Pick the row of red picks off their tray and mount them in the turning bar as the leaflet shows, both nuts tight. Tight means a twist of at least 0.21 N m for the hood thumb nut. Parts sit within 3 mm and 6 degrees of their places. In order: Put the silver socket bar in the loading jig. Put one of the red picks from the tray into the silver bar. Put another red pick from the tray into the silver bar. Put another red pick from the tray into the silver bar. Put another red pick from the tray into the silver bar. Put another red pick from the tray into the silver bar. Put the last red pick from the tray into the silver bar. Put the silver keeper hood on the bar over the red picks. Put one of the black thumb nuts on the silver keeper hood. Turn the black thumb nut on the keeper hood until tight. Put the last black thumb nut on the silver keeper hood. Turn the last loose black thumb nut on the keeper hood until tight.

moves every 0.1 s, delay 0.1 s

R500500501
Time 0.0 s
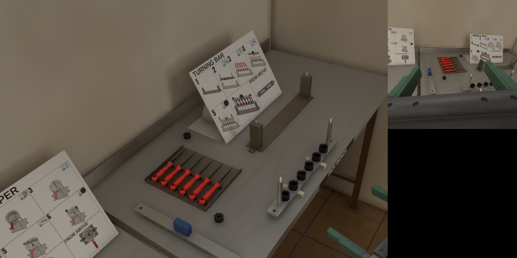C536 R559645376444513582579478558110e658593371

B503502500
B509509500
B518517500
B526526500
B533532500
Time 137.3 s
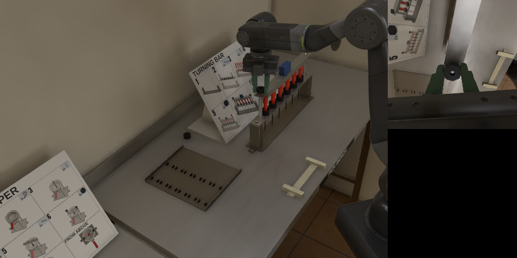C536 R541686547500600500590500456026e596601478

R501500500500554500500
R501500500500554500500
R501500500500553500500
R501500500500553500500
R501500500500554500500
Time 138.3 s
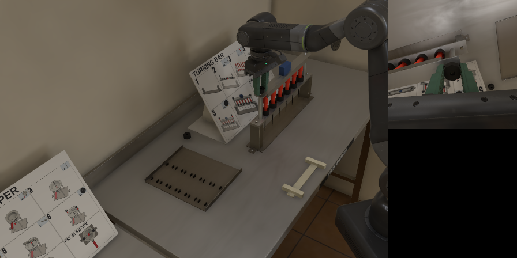C536 R540686547500600500419500441026e596601478

R501500500500554500500
R501500500500553500500
R501500500500553500500
R501500499500554500500
R501500499500554500500
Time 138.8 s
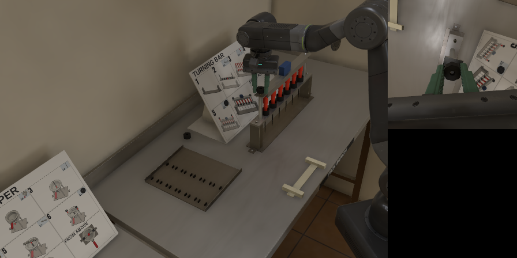C536 R540686547500600500408500539026e596601478

R501500500500553500500
R501500500500553500500
R501500500500554500500
R501500500500554500500
R501499500500554500500
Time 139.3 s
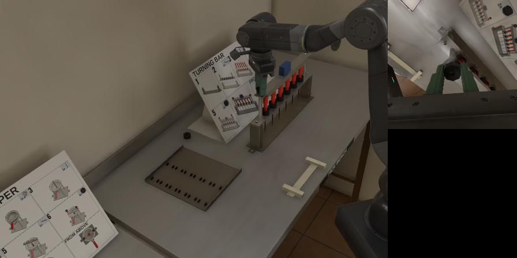C536 R541686547500600500487500599026e596601478

R501499499500550500500
R501499499500530500500
R501499500500510500500
hold
hold
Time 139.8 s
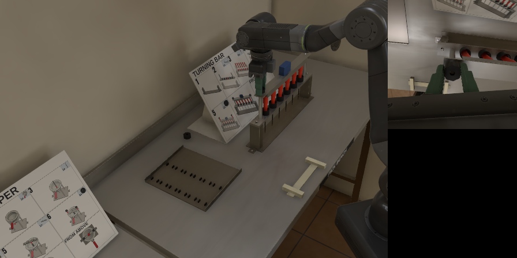C536 R541687547500600500543500590026e595601478

R501499499500500501515
R501499499500500501512
R501499499500500500500
hold
R501500500500499500500
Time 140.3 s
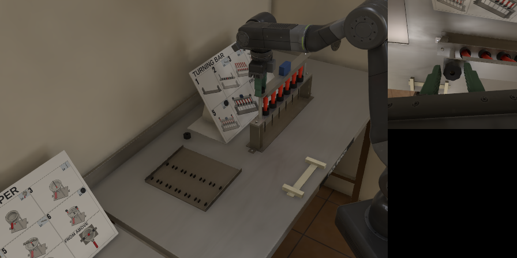C536 R540686547500600500543500590038e596601478

R501499500500492500500
R501499499500483500500
R501499499500467500500
R501499499500453501500
R501499499500448501500
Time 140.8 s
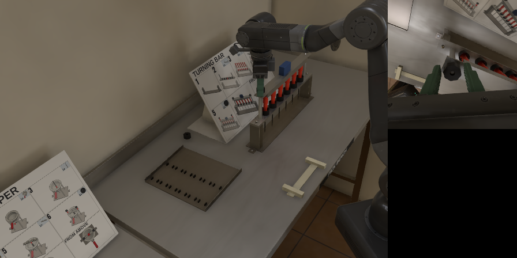C536 R540686547500600500506500600038e595601478

R502499499500447500500
R501499499500446500500
R501500500500446500500
R501500500500447500500
R501499499500447500500
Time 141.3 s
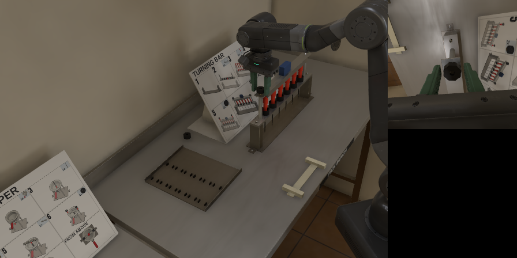C536 R540687547500600500418500557038e596601478

R501499499500446500500
R502499499500446500500
R502499499500447500500
R501499499500447500500
R501499500500446500500
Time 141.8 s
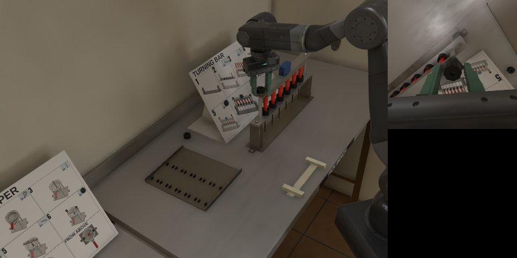C536 R540686547500600500409500459038e596601478

R501500500500446500500
R501500499500447500500
R501499499500447500500
R501499499500446500500
R501499499500446501500
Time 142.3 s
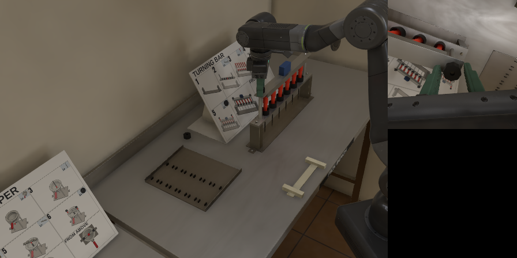C536 R540686547500600500488500401038e595601478

R501499499500447501500
R501499500501447500500
R501499500501446500500
R501499499500446500500
R502499499500447500500
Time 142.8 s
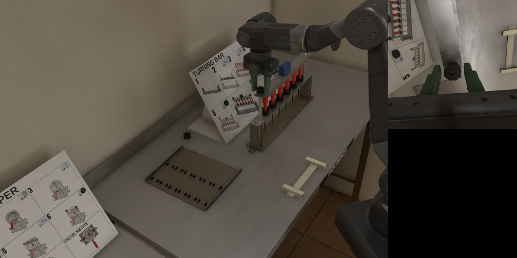C536 R540686547500600500579500439038e596601478

R501500499500447500500
R501499500500446500500
R501499500500450500500
R501499499500470500500
R501500499500490500500
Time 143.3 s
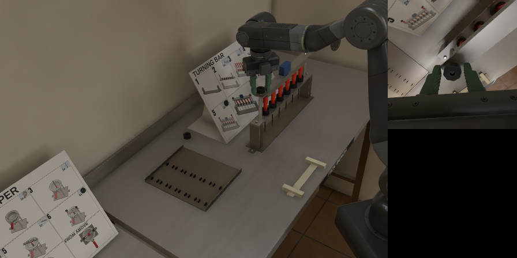C536 R540686547500600500596500529038e595601478

hold
R501499500500500501482
hold
R502499499
hold
